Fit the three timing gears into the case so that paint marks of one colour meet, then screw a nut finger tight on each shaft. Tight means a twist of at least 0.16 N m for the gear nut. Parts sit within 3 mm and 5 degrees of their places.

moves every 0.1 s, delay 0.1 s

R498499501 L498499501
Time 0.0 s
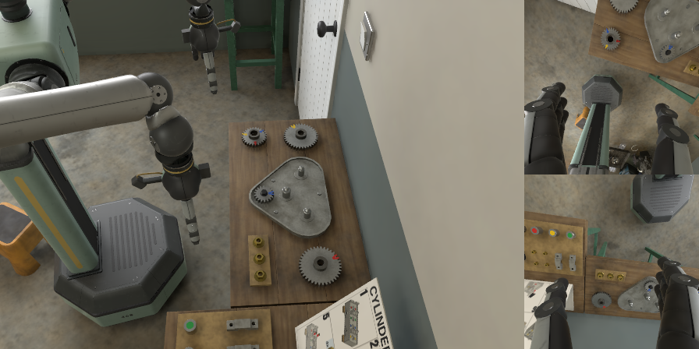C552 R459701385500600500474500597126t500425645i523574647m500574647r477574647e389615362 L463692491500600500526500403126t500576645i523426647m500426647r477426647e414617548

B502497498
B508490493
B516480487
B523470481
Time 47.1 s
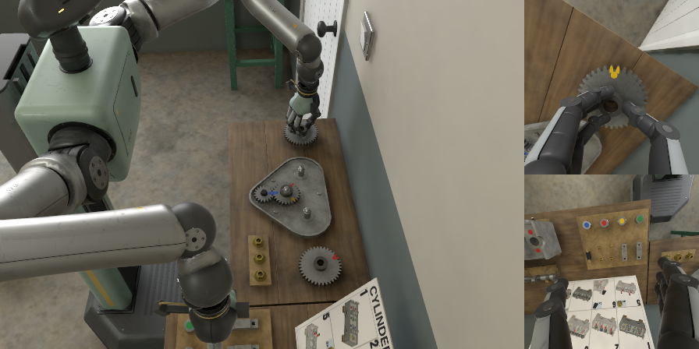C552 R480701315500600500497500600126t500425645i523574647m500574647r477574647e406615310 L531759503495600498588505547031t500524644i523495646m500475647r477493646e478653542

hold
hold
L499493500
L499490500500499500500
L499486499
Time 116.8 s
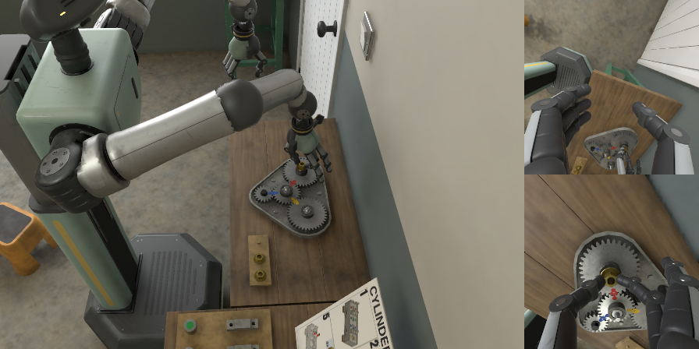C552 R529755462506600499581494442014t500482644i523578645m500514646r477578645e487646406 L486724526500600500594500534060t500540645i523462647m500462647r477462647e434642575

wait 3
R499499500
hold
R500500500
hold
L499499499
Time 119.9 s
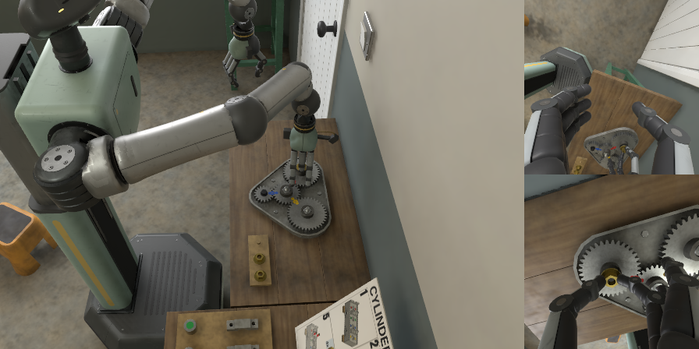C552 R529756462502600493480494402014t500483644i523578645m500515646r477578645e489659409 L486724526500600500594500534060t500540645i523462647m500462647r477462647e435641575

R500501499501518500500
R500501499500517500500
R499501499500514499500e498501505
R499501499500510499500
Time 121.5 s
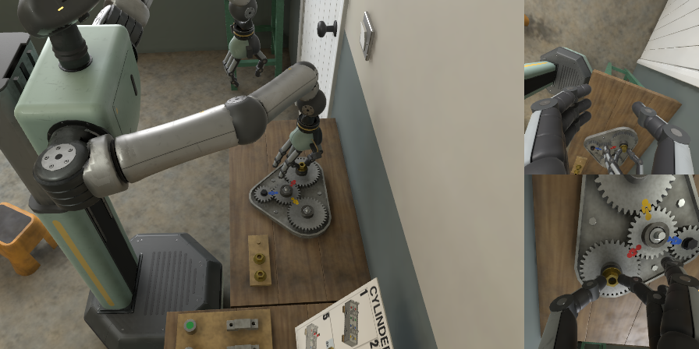C552 R529756462495600496402494479014t500484644i523578645m500516646r477578645e489661410 L486725526500600500594500534060t500540645i523462647m500462647r477462647e434643575

R499500499500535500500e501500498
R499500499501535500500
R499501500500536499500e502503496
R499501500500537500500
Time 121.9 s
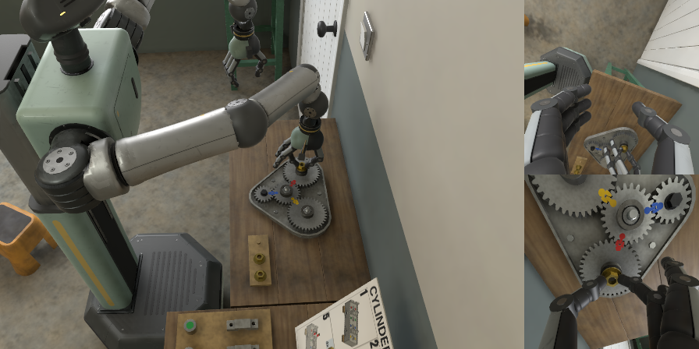C552 R529756462493600499405494532014t500484644i523578645m500516647r477578645e490661407 L486724526500600500594500534060t500540645i523462647m500462647r477462647e434642575

R499501500500536500500e502501496
R499501500500536500500
R499501500500535500500e502503494
R500500499500535500500e502501493
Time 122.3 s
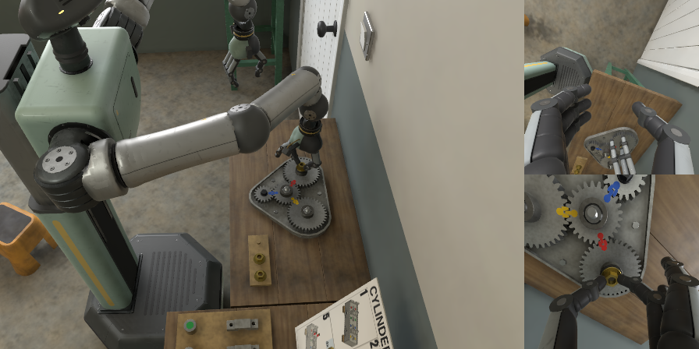C552 R529756462494600502435494576014t500483644i523578645m500515646r477578645e491662404 L486724526500600500594500534060t500540645i523462647m500462647r477462647e434642575

R500500499500535500500
R499500500500536500500e502502494
R499500499500537500500e502500494
R499500499500535500500
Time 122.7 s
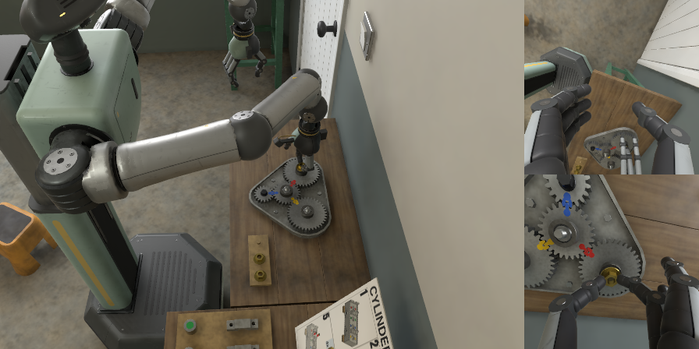C552 R529756462496600505484494598014t500483644i523578645m500514646r477578645e492662400 L486724526500600500594500534060t500540645i523462647m500462647r477462647e434642575

R499500499500535499500e502504495
R499501499500536499500e501502496
R499501499501536500500
R499500499501535500500e501504498
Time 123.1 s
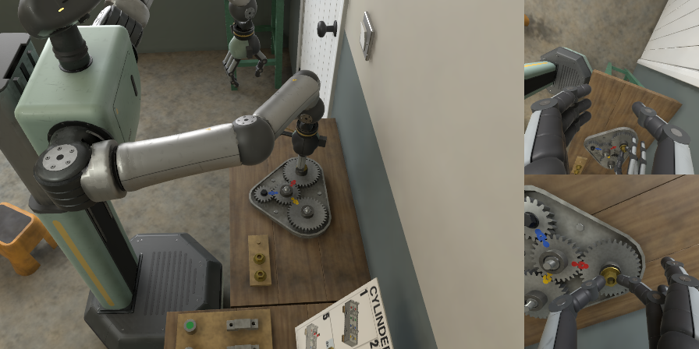C552 R529756462500600506536494593014t500482644i523578645m500514646r477578645e492663397 L486724526500600500594500534060t500540645i523462647m500462647r477462647e434642575

R500501500500536500500e500500501 Le501499500
R499501500500536500500e499498503
R499500499500535500500t500509497m500491497e499500502
R499501499500535500500
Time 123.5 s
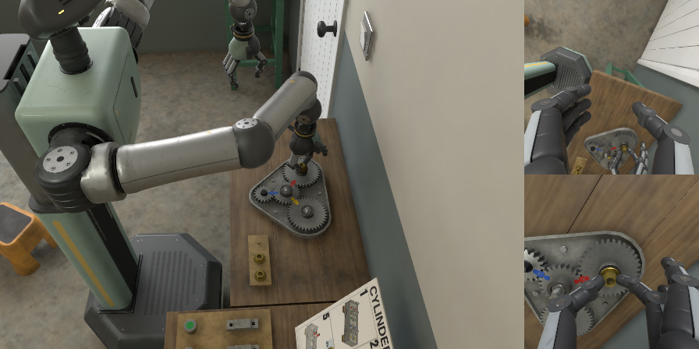C552 R529756462503600506579494561014t500481644i523578645m500513646r477578645e492662397 L486724526500600500594500534060t500540645i523462647m500462647r477462647e434642575

R499500499500531500500
R499501499501526500500
R499501499500520500500
R499501500500513500500
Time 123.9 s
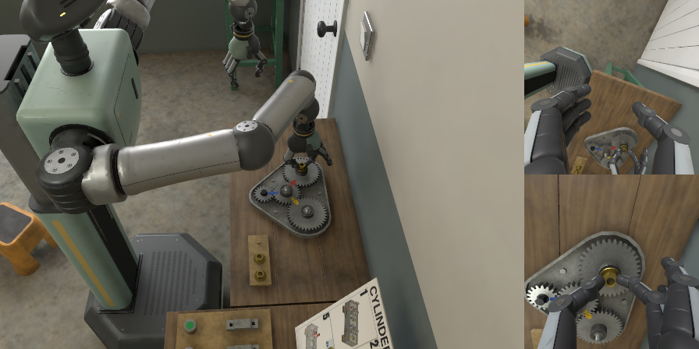C552 R529756462505600504597494522014t500482644i523578645m500513646r477578645e493665397 L486724526500600500594500534060t500540645i523462647m500462647r477462647e434642575

R499501500500507500500
hold
hold
Rm500491497
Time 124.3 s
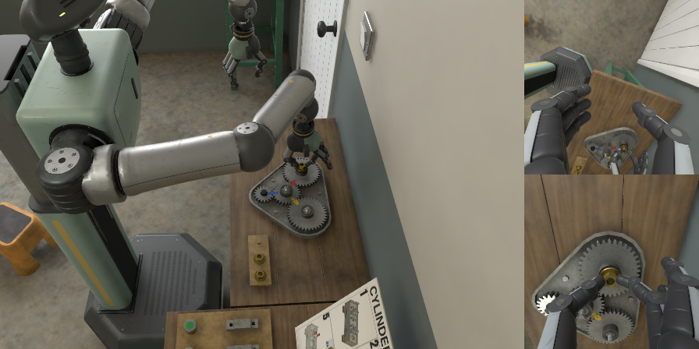C552 R529756462505600504599494513014t500482644i523578645m500514646r477578645e493666397 L486724526500600500594500534060t500540645i523462647m500462647r477462647e434642575

Rt500500501m500500501r500499500
Rt500479506i500498500m500522506r500498500
Rt500458506i500497501m500538506r500497501
Rt500452502i500497501m500548502
Rt500458495m500533498r500498501
Rt500476494m500522495
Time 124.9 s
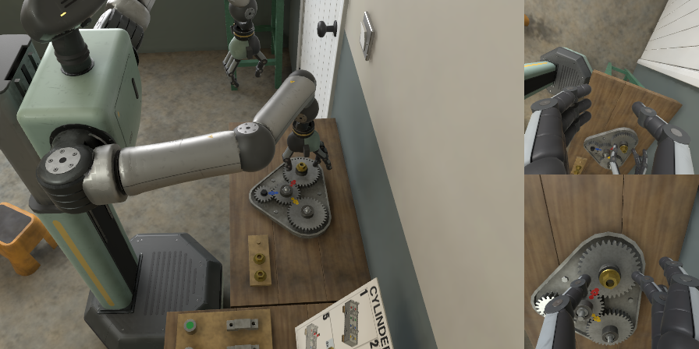C552 R529757463505600504599494513092t500444651i523575646m500553652r477575646e493666397 L486724526500600500594500534060t500540645i523462647m500462647r477462647e434642575

Rt500486495m500516495
Rt500492497
R499499499500499500500t500498498i500498500m500504498r500498500
R499499499500494500500t500503499i500494500m500496499r500494500
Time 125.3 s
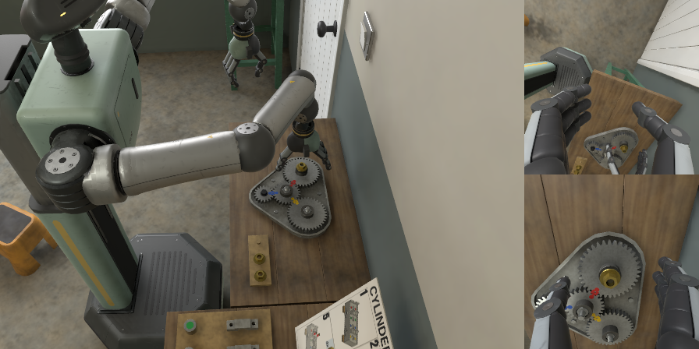C552 R529757463505600504599494513126t500426646i523574646m500572647r477574647e493666397 L486724526500600500594500534060t500540645i523462647m500462647r477462647e434642575

R499499499500487500500t500508500i500491500m500491500r500492500
R498499499500479500500t500510500i500490500m500490500r500490500e499493502
R499499499500472500500t500510500i500490500m500489500r500490500 Le502498500
R499498499500464500500t500508500i500490500m500489500r500489500
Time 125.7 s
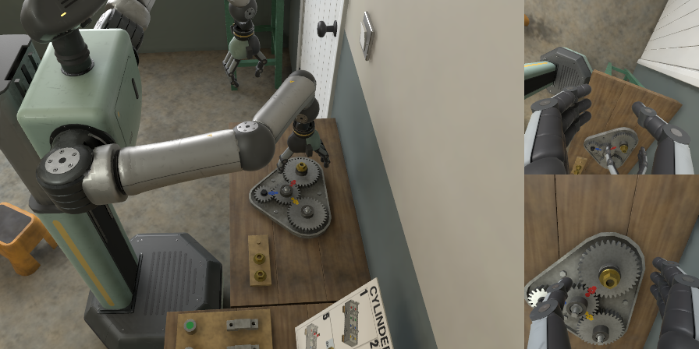C552 R529757463504600505593494537110t500434645i523563647m500562647r477564647e492663397 L486724526500600500594500534060t500540645i523462647m500462647r477462647e434643575

R499498499500457500500t500506500i500489500m500489500r500489500
R498500499499452500500t500506500i500489500m500489500r500489500
R500498499499450500500t500506500i500488500m500489500r500489500
R499498499499448500500t500507499i500488500m500489500r500489500
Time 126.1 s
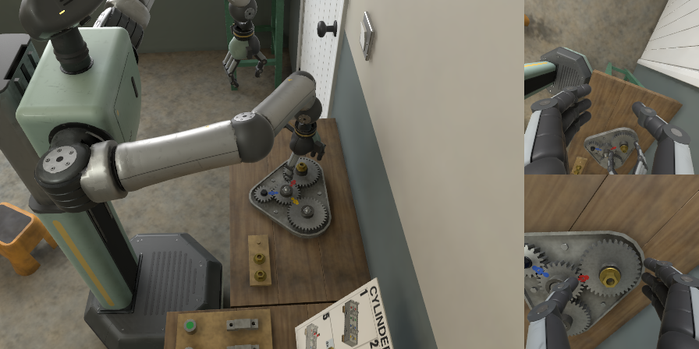C552 R529756463501600505550495586089t500442646i523551647m500549647r477551647e491658400 L486724526500600500594500534060t500540645i523462647m500462647r477462647e434642575

R499497499500448500500t500508499i500488500m500489500r500489500
R499498499500449500500t500509499i500488500m500489500r500488500e494486514
R499499498500450500500t500510500i500488500m500488500r500488500
R499499499500448499500t500510500i500488500m500488500r500488500e495496512
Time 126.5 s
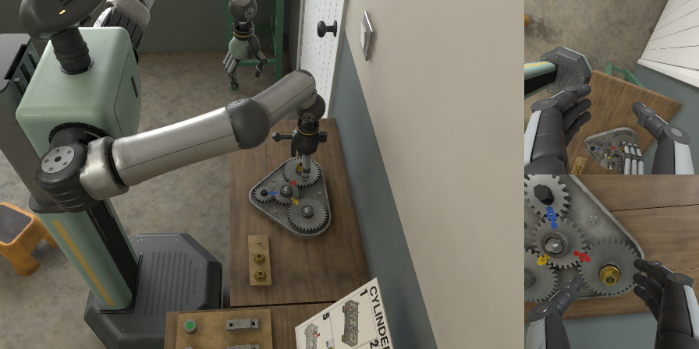C552 R529756463497600503475496597068t500450645i523537647m500536647r477538647e489652405 L486724526500600500594500534060t500540645i523462647m500462647r477462647e434642575

R499499499500449499500t500510500i500495500m500494500r500494500e498504509
R498498499500449499500t500510500i500495500m500495500r500495500e499505507
R498498498500449499500t500511500i500496500r500496500e499504506
R498500498500449499500t500512500e498504506
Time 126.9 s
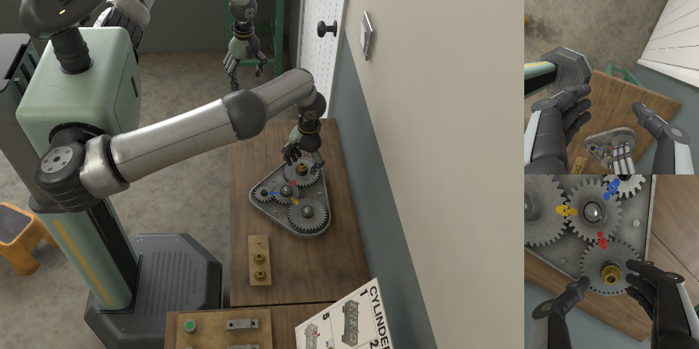C552 R529756463496600501414496551049t500461645i523529647m500528647r477529647e489653407 L486724526500600500594500534060t500540645i523462647m500462647r477462647e434642575

R499499499500449499500t500502499m500498499e499502506
R499499499500448499500t500504499i500497499m500497499r500496499e500503504
R499499499500448499500t500502500i500500499m500500499r500499500e500502503
R498500498500448500500t500505500i500501500m500501500e499501502
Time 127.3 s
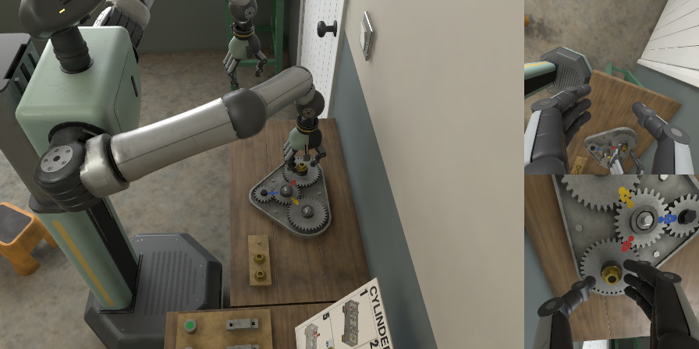C552 R529756463498600498403498476040t500468645i523525646m500525646r477525647e489653407 L486724526500600500594500534060t500540645i523462647m500462647r477462647e435642575

R498499499501449500500r500501500e499499501
R498499499501448500500t500502499i500499500m500499500r500499499e500501500
R499498498501449500500t500501500i500500501m500500501r500501500e500501499
R499499498501449500500t500501500i500499500m500499500r500499500e500500500
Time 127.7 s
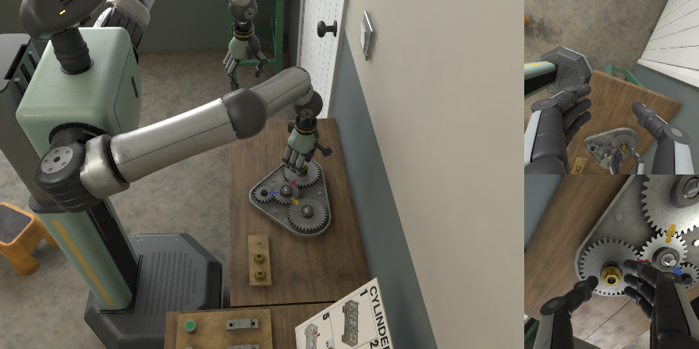C552 R529756463499600498448498415036t500471644i523526646m500525646r477525646e489652407 L486724526500600500594500534060t500540645i523462647m500462647r477462647e434642575

R500499499501449500500t500504500i500498500m500498500r500498500e500500500
R500499499501450500500t500501501i500500499m500501500r500501500e500500501
R499500498500454500500i500501500m500501500r500501500e500501501
R499500499500461500500e500503501
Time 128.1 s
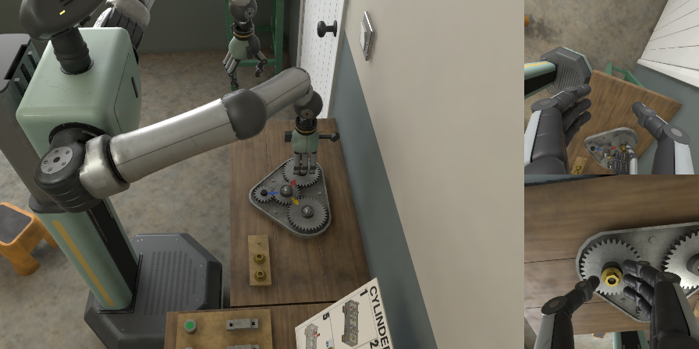C552 R529756462500600499520499402034t500473645i523525646m500525647r477525646e489652406 L486724526500600500594500534060t500540645i523462647m500462647r477462647e434642575

R499500499501467500500
R499500499501476500500
R500499499500484500500
R499499499500492500500
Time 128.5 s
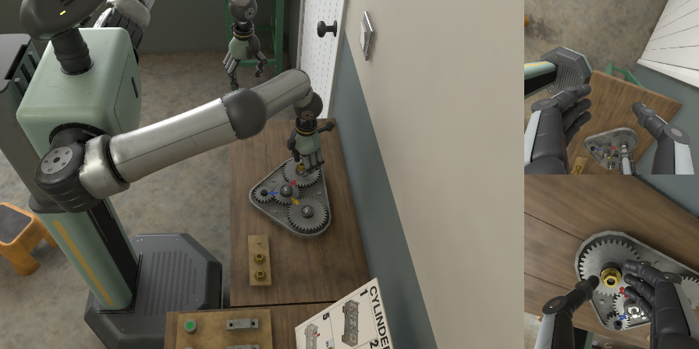C552 R529756462500600500561500421036t500472645i523526647m500526647r477525646e488651406 L486724526500600500594500534060t500540645i523462647m500462647r477462647e434642575

R499498499500497500500
hold
hold
Rt500503500i500498500m500498500r500499500
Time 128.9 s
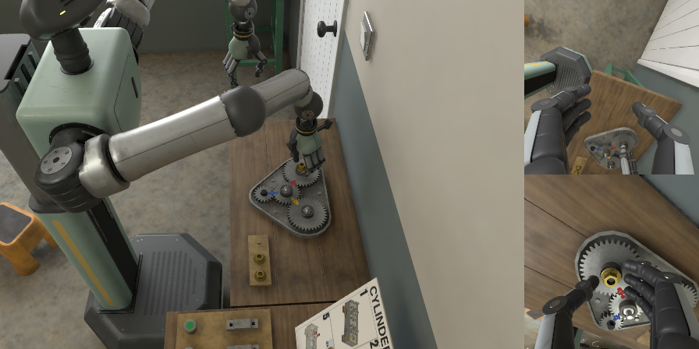C552 R529756462500600499565499424035t500473645i523526647m500526647r477525646e488650407 L486724526500600500594500534060t500540645i523462647m500462647r477462647e434642575

Rt500506500i500495500m500495500r500495500
hold
Rt500506500i500495500m500495500r500495500
Rt500506500i500495500m500495500r500495500
Rt500506500i500495500m500495500r500495500
